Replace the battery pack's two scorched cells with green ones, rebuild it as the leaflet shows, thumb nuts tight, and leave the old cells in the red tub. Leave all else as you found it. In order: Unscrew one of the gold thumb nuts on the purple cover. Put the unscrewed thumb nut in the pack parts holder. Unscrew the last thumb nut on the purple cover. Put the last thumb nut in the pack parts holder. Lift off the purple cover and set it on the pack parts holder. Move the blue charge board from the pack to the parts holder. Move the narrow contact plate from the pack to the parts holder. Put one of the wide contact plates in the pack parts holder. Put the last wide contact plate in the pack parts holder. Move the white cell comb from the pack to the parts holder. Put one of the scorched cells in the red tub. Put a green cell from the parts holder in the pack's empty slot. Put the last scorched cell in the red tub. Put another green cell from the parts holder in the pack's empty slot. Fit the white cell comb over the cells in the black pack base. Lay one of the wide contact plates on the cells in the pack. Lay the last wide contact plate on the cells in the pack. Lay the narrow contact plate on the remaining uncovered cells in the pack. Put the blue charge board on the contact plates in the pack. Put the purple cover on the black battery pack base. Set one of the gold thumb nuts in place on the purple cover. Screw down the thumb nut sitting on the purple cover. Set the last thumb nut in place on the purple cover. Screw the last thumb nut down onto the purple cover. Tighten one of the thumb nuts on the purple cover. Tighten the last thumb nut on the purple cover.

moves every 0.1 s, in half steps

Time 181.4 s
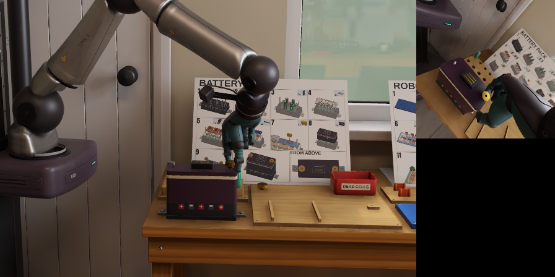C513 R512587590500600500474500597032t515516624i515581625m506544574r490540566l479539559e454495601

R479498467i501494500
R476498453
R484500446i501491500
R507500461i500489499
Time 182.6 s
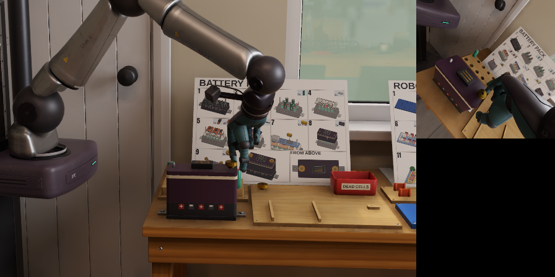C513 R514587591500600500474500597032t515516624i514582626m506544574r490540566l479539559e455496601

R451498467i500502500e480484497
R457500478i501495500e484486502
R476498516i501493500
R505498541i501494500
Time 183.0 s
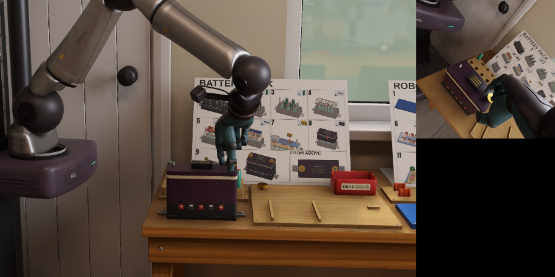C513 R508587588500600500475500597031t515516624i515580625m506544574r490540566l479539559e452493601

R539498541i500498500
R555498509
R547500478
R517500466
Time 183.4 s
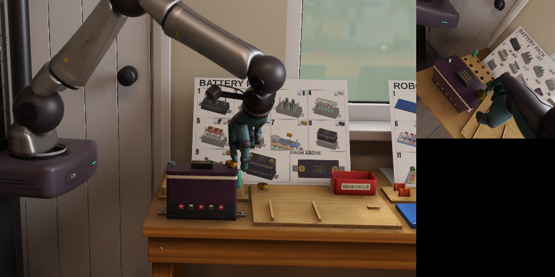C513 R516587591500600500474500597030t515516624i515578625m506544574r490540566l479539559e456496601

R481500477
R456498487
R443498479
R452498486i502493500
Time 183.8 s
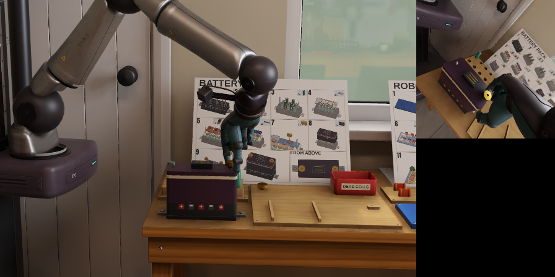C513 R510587588500600500474500597033t515516624i514585625m506544574r490540566l479539559e454495600

R471500515i503490500
R504500539i502491500e501496521
R539500541i500499500e522514517
R554498512i499502500e536528504
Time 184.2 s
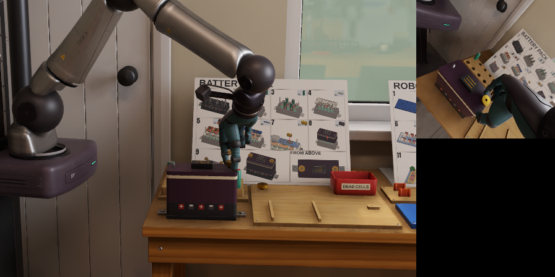C513 R510587592500600500474500597028t515516624i516575625m506544574r490540566l479539559e453494602

R547500478i499503500
R517498466
R481498477
R456498487
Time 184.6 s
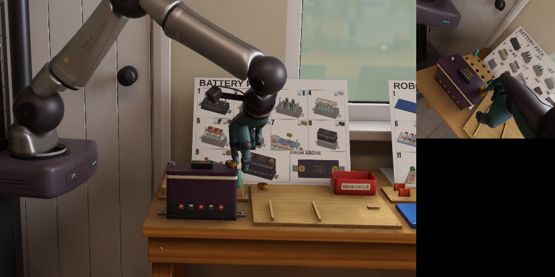C513 R515587590500600500474500597031t515516624i513581625m506544574r490540566l479539559e456497600

R444498481
R450498487i502494500
R471500515i502491500
R504500539i502492500
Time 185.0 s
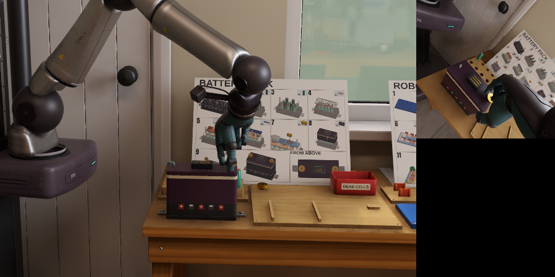C513 R508587589500600500475500597029t515516624i515577625m506544574r490540566l479539559e452493601

R538500539i500499500
R554498512i500501500
R547500478i499502500
R517498466
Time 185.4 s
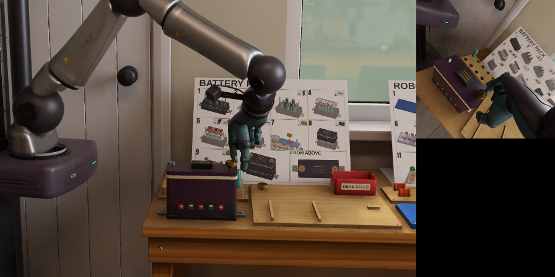C513 R516587591500600500474500597029t515516624i515577625m506544574r490540566l479539559e456496601

R481498477e497498499
R456498487
R444498481i502497500
R452498486i503494500
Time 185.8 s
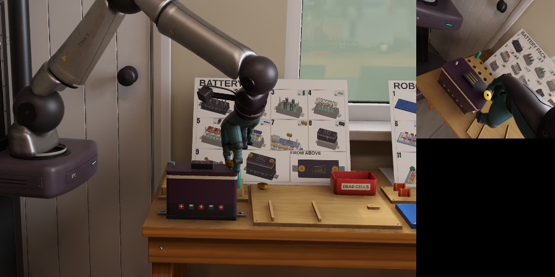C513 R510587588500600500474500597033t515516624i514584625m506544574r490540566l479539559e454495601

R471500513i503491500
R489500538i501492500
R496500536i500499500
Ri499502500
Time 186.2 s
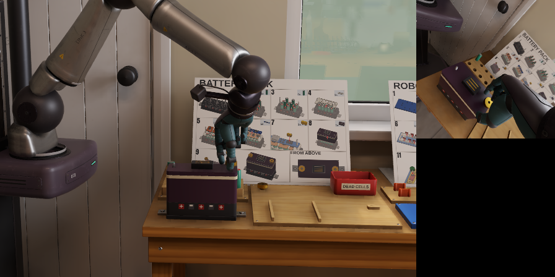C513 R508587592500600500474500597029t515516624i516576625m506544574r490540566l479539559e451492602

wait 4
R498500501
hold
hold
R526498505
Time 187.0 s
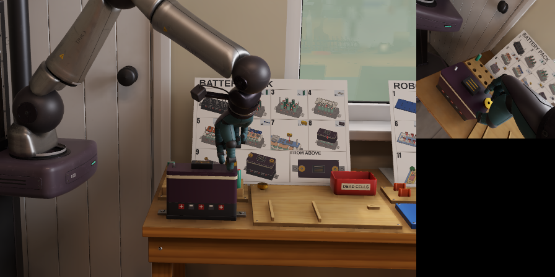C513 R508587593500600500474500597030t515516624i515578625m506544574r490540566l479539559e451492603

R551498504
R557500487
R537500467
R497498469
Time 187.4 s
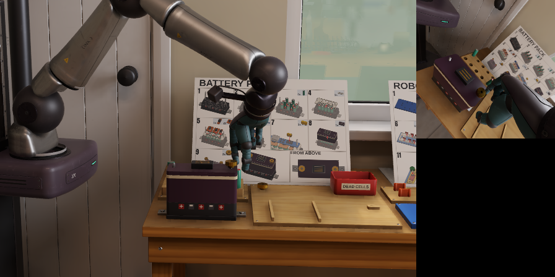C513 R516587590500600500474500597030t515516624i515578625m506544574r490540566l479539559e456497601

R466498483
R448498486
R445498480e478480504
R461498500i502493500
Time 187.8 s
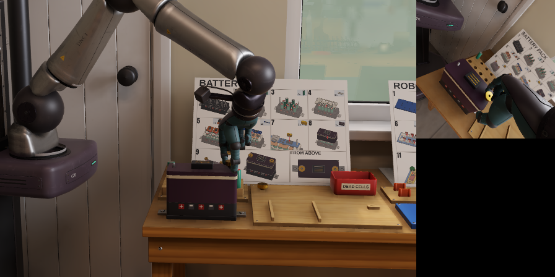C513 R509587588500600500475500597032t515516624i514582625m506544574r490540566l479539559e453494600

R485500529i502491500
R523500543i501497500
R549500528i500501500
R554498495
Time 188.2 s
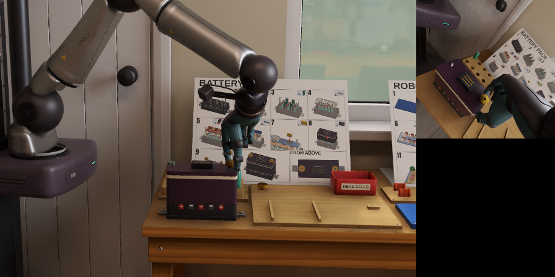C513 R512587593500600500474500597029t515516624i516577625m506544574r490540566l479539559e453494602

R535500469
R497498469
R468498482
R448498486
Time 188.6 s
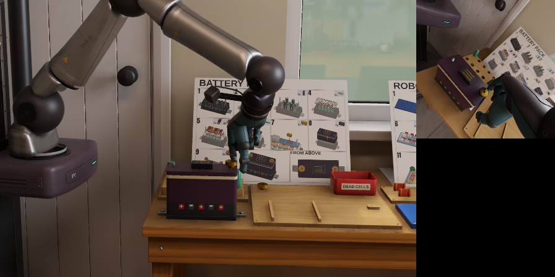C513 R514587590500600500474500597032t515516624i513583625m506544574r490540566l479539559e456496600

R445498480i502496500
R461500500i502493500e483484511
R485500529i502491500e491490521
R523500543i500497500
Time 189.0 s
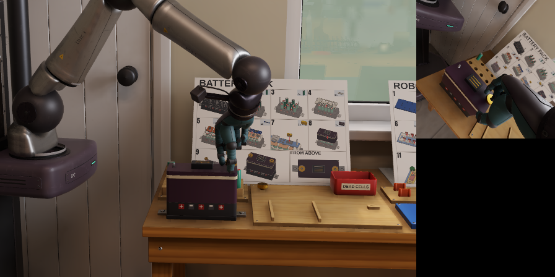C513 R508587591500600500474500597029t515516624i516576625m506544574r490540566l479539559e452493601

R549498528i500501500
R553498493
R535500469
R498500471
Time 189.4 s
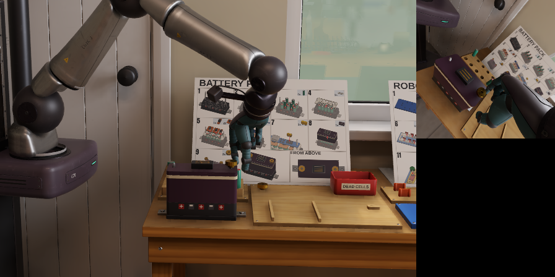C513 R516587590500600500474500597030t515516624i515578625m506544574r490540566l479539559e456497601

R466498485
R448498486
R445498478i501496500
R461498500i502493500
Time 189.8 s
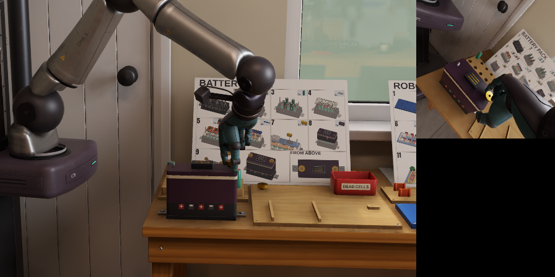C513 R509587588500600500475500597032t515516624i514582625m506544574r490540566l479539559e453494600

R485500529i501491500
R523500543i501496500e512506519
R549500528i500501500e532524511
R554498495
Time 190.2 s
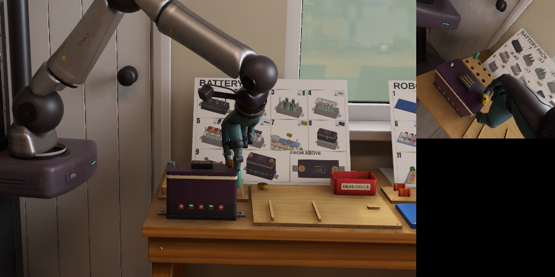C513 R513587593500600500474500597029t515516624i515577625m506544574r490540566l479539559e453494602

R535500469
R497498469
R466498483
R448498486
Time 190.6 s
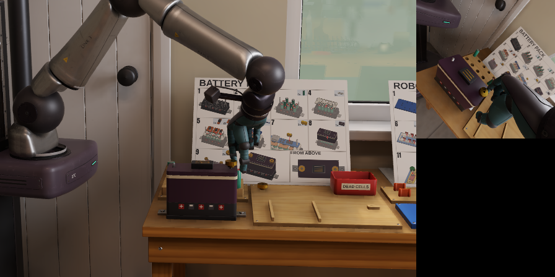C513 R514587590500600500474500597032t515516624i513583625m506544574r490540566l479539559e456496601

R445498480i502496500
R461500500i502493500
R485500529i501491500
R523500543i500497500
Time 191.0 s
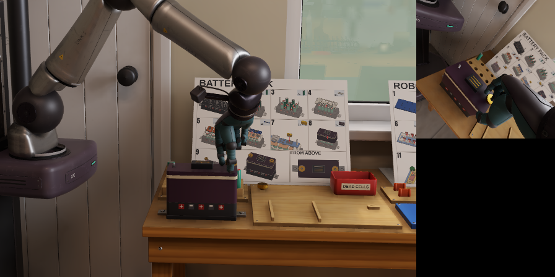C513 R508587591500600500474500597029t515516624i515576625m506544574r490540566l479539559e452493601

R549498528i500501500
R554498495
R535500469
R499498470e508508493
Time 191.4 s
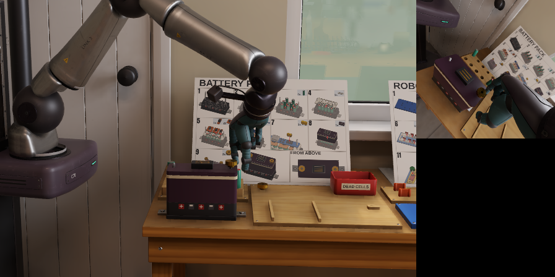C513 R516587591499600500474500597030t515516624i515578625m506544574r490540566l479539559e456497600

R468498482e488488502
R448498486
R443498474i502496500
R460500472i502493500
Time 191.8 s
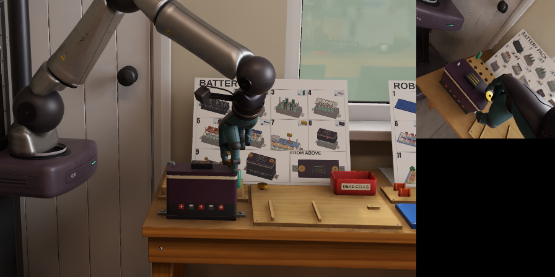C513 R509587587500600500475500597031t515516624i515581625m506544574r490540566l479539559e453494601

Ri501492500
Ri500497500
R496498500i500501500
R496498500
R497498503
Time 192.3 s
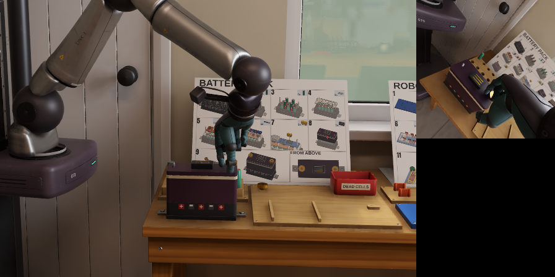C513 R508587586500600500474500597030t515516624i515577625m506544574r490540566l479539559e452494600

R498500524
R505498547
R527498550
R550498530
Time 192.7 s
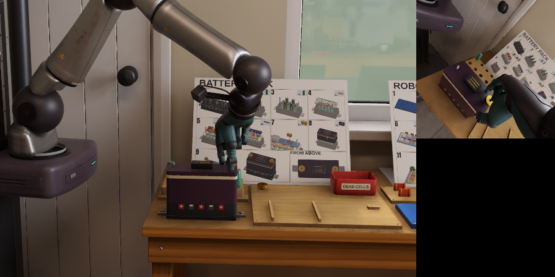C513 R509587592500600500474500597030t515516624i515578625m506544574r490540566l479539559e452493602

R553500493
R535500469
R499498468
R468498482e486490503
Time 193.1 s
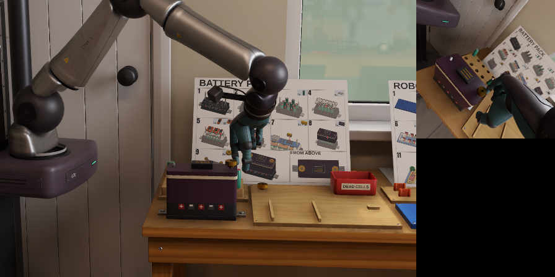C513 R516587590500600500474500597030t515516624i515579625m506544574r490540566l479539559e456497600

R449498485i500499500
R445498480i501495500
R463498499i501492500
R482500530i501492500
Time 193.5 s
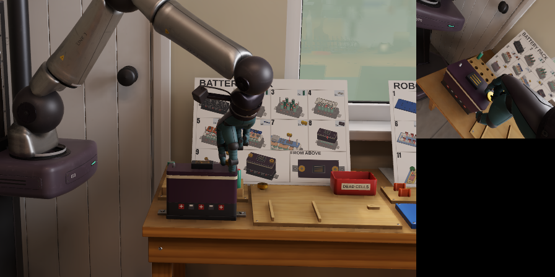C513 R509587588500600500474500597031t515516624i515581626m506544574r490540566l479539559e452494601

R494500541i500497500
R497498527i500501500
R498498507
hold
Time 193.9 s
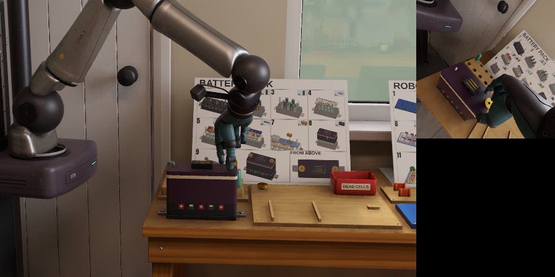C513 R508587593500600500474500597029t515516624i515577625m506544574r490540566l479539559e451492603

hold
R508496505t501504500i500495500
R517494511
R517494511t500504500i500495500
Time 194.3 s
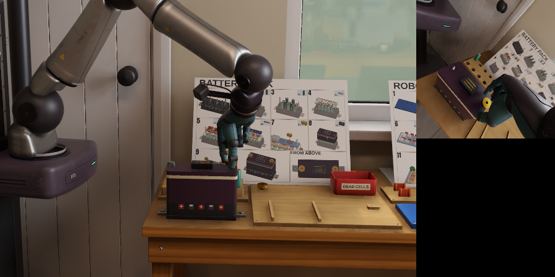C513 R510586594500600500474500597024t515519624i515573625m506544574r490540566l479539559e452493603

Rt500504500i500495500
Ri500495500
Rt500503500i500495500
Rt500503500i500495500
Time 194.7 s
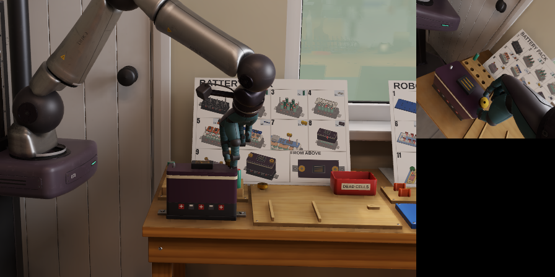C513 R510586594500600500474500597018t515523624i515568626m506544574r490540566l479539559e452493603

Rt500503500i500495500
Rt500503500i500494500
Rt500504500i500494500
Ri500499499
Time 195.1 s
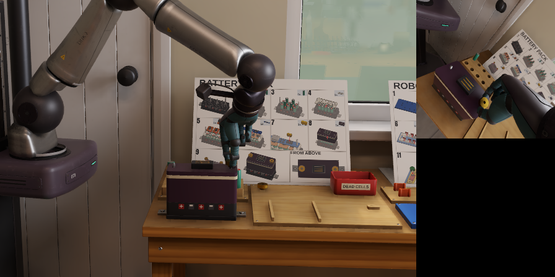C513 R510586594500600500474500597013t515526624i515563626m506544574r490540566l479539559e452493603

Rt499500500i500496499
Rt500505499i501491498r500500499l500500499
R499498498500492500500t501510497i502486496m500500497r500500497l500500498
R499498498500456500500t501514497i503483495l501500497
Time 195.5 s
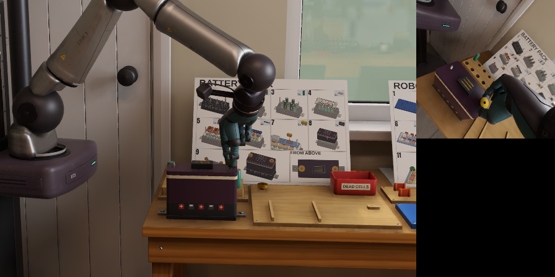C513 R510586594500600500472500596011t516527624i515562626m506544572r490540565l479539558e452493603

R499498498500412500500t501513497m500500497r500500497
R499500498500380500500m500500497r500500497l501501497
R500500500500376500500m500500497r500500497e534528500
R500498500500410500500m500500497r500500497l500500498
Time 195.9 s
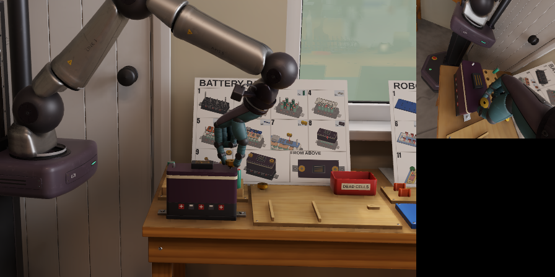C513 R510586594500600500420500560010t516527624i516561626m506544569r490540561l479540555e458498603

R500498500500452500500m500500497r500500497l500500498
R500494500e501504491
R498490501m500500497r500501497l500501498e497500486
R498488501
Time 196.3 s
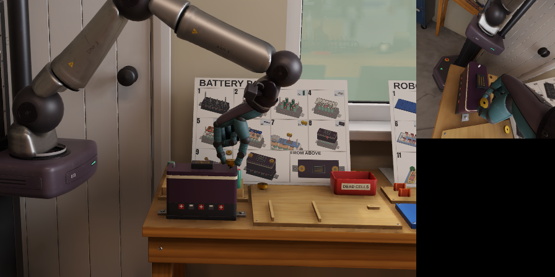C513 R510586594500600500413500549010t516527624i516561626m506544566r490540558l479540553e458499602

hold
R500496500i501487495m500501498r500501499l500501499
hold
hold
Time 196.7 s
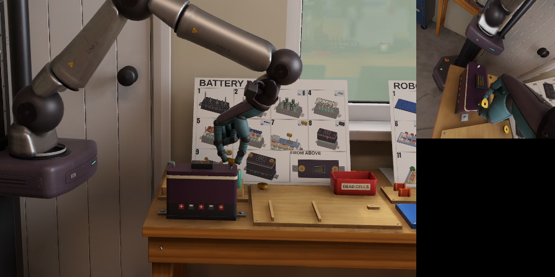C513 R510585594500600500413500549010t516528624i516560625m506545563r490542557l478541551e458498601

R498476501r500501499l500501500
R501458504
R513452517500508500500
R525466533500516500500
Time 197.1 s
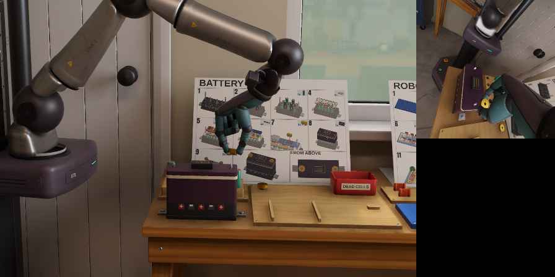C513 R512579596500600500414500551010t516528624i516560625m506545563r490543556l478542551e457497601

R545498558500526500500
R558526574500532500500
R565544580500536500500
R564550578500540500500
